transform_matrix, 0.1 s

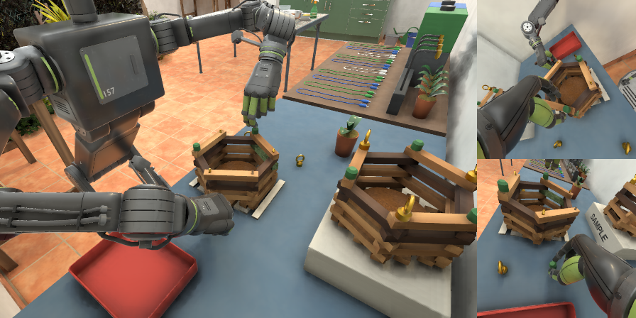R 504 -145 41, -27 11 -96, 38 92 0, 6, tips 15 30 124, 16 59 125, 7 44 67, -10 41 60, -22 40 54. L 465 115 164, -1 -1 -100, -19 98 -1, 33, tips 15 -23 125, 23 -71 125, 6 -71 125, -10 -40 66, -21 -39 59. Base. Camera 758 -377 482, -46 64 -62, 83 56 -3
right matrix: -0.884 0.382 -0.270 0.504 0.365 0.924 0.113 -0.145 0.293 0.001 -0.956 0.041; gripper: 0.006; thumb: 0.015 0.030 0.124; index: 0.016 0.059 0.125; middle: 0.007 0.044 0.067; ring: -0.010 0.041 0.060; little: -0.022 0.040 0.054
left matrix: -0.983 -0.185 -0.008 0.465 -0.185 0.983 -0.011 0.115 0.010 -0.009 -1.000 0.164; gripper: 0.033; thumb: 0.015 -0.023 0.125; index: 0.023 -0.071 0.125; middle: 0.006 -0.071 0.125; ring: -0.010 -0.040 0.066; little: -0.021 -0.039 0.059
base: 0.000 0.000 0.000

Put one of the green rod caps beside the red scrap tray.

right matrix: -0.794 0.442 -0.417 0.483 0.390 0.897 0.207 -0.150 0.466 0.001 -0.885 0.036; gripper: 0.000; thumb: 0.016 0.035 0.123; index: 0.016 0.055 0.124; little: -0.021 0.040 0.054
left matrix: -0.983 -0.185 -0.008 0.465 -0.185 0.983 -0.011 0.115 0.010 -0.010 -1.000 0.164; thumb: 0.015 -0.023 0.124; little: -0.022 -0.039 0.059
